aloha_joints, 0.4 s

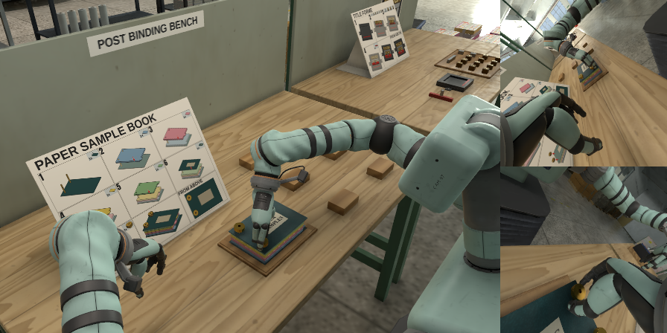R joints 106 44 -73 86 145 -81 -32, 524 16 62, 1 -1 -100, -42 91 -1, 18, tips 13 18 104, 13 61 105, 5 37 62. L joints 78 81 -38 91 147 -96 -15, 565 285 129, 0 0 -100, -26 97 0, 29, tips 12 -11 105, 13 -67 105, 5 -37 62. Torso joints 104. Base. Camera 98 558 711, 54 -63 -55, -75 -66 1
[1.367, 1.419, -0.660, 1.586, 2.572, -1.678, -0.269, 0.36, 0.012, -0.011, 0.105, 0.013, -0.067, 0.105, 0.005, -0.037, 0.062, 1.847, 0.766, -1.265, 1.503, 2.537, -1.408, -0.558, 0.23, 0.013, 0.018, 0.104, 0.013, 0.061, 0.105, 0.005, 0.037, 0.062, 0.104, 0.000, 0.000, 0.000]

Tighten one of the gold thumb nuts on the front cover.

[1.367, 1.419, -0.660, 1.586, 2.572, -1.678, -0.269, 0.36, 0.012, -0.011, 0.105, 0.013, -0.067, 0.105, 0.005, -0.037, 0.061, 1.845, 0.693, -1.240, 1.388, 2.665, -1.605, -0.699, 0.23, 0.013, 0.017, 0.104, 0.013, 0.061, 0.105, 0.005, 0.037, 0.062, 0.104, 0.000, 0.000, 0.000]
